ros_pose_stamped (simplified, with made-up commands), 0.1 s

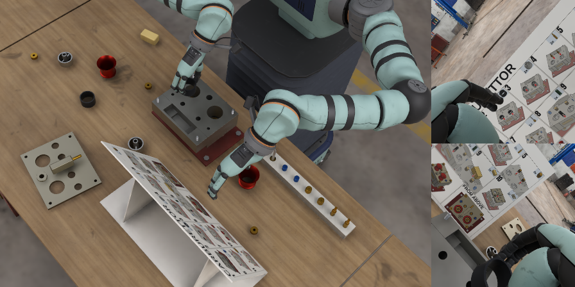R 467 11 981, 0 -2 -100, 100 6 0, 34, tips 12 13 104, 18 60 105, 4 60 105. L 616 306 1090, 0 -1 -100, -100 4 0, 81, tips 13 10 103, 18 -89 104, 3 -90 105. Base. Camera 1048 630 2143, -38 -33 -86, -73 68 6
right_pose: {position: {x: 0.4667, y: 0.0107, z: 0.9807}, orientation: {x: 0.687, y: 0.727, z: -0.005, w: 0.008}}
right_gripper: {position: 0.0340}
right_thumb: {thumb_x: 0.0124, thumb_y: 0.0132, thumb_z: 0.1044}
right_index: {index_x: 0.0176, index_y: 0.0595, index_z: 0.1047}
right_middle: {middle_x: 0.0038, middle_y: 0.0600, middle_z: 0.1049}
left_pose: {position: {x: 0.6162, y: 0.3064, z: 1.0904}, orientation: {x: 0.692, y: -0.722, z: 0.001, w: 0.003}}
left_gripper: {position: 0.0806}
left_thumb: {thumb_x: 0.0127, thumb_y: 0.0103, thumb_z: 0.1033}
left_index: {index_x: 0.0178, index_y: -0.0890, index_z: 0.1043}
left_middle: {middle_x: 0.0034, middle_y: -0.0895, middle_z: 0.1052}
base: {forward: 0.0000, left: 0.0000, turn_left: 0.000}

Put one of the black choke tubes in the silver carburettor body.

right_pose: {position: {x: 0.4418, y: 0.0638, z: 0.9862}, orientation: {x: 0.648, y: 0.762, z: 0.000, w: 0.000}}
right_gripper: {position: 0.0194}
right_thumb: {thumb_x: 0.0128, thumb_y: 0.0260, thumb_z: 0.1024}
right_index: {index_x: 0.0176, index_y: 0.0517, index_z: 0.1031}
right_middle: {middle_x: 0.0038, middle_y: 0.0551, middle_z: 0.1037}
left_pose: {position: {x: 0.6157, y: 0.3060, z: 1.0906}, orientation: {x: 0.692, y: -0.722, z: 0.000, w: 0.003}}
base: {forward: 0.0002, left: -0.0002, turn_left: 0.000}
